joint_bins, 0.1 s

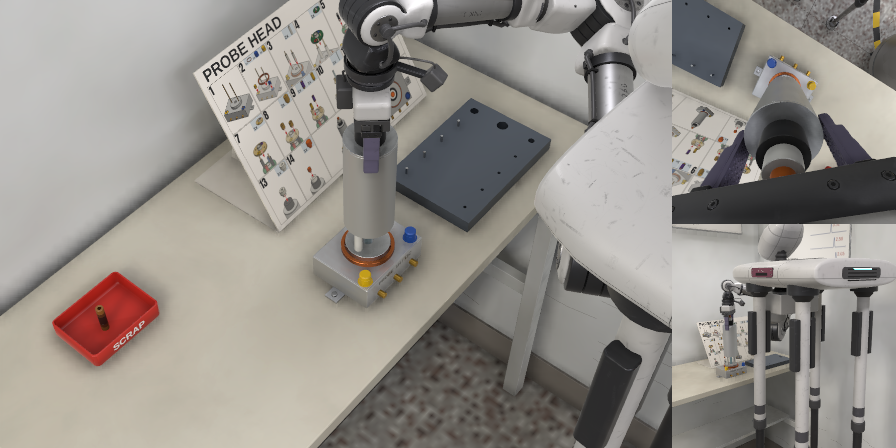R joints 57 103 -65 123 -66 103 -156, 600 43 272, 0 0 -100, -73 68 -1, 77. Torso joints 687. Base. Camera -97 766 1258, 48 -45 -76, -70 -72 -1

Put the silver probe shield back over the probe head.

128 127 127 129 127 127 129 164 128 128 128 128
